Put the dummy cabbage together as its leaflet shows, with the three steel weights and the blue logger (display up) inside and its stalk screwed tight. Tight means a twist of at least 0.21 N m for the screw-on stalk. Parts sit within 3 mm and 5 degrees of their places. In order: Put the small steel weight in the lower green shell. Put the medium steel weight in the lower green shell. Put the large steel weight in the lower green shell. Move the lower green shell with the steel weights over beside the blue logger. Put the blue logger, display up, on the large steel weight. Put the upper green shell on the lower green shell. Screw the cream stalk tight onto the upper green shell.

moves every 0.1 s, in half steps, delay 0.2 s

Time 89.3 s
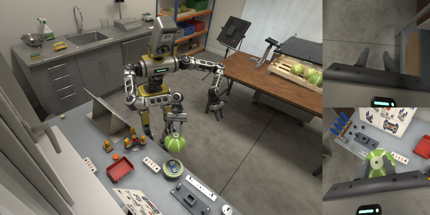C540 R529693414499575434400500501037e462672463 L622727488536582455422500438041e625669580

R500540504e492500499
R499526502e492498499
R499512502
R500504500
hold
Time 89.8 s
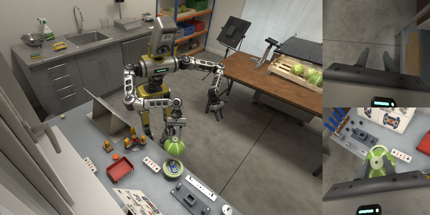C540 R529702415499575434400500501037e460672463 L622727488536582455422500438041e625669580

hold
R500500480
R500502456
R499504438
R499508434500498500500
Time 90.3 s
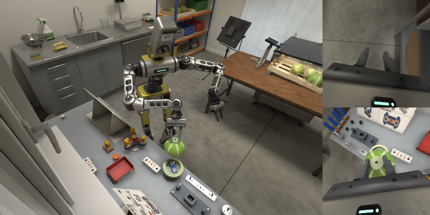C540 R530702413499575434400500501037e460672463 L622727488536582455422500438041e625669580

R499518445
R500530461
R500542476
R498546484
R500542491
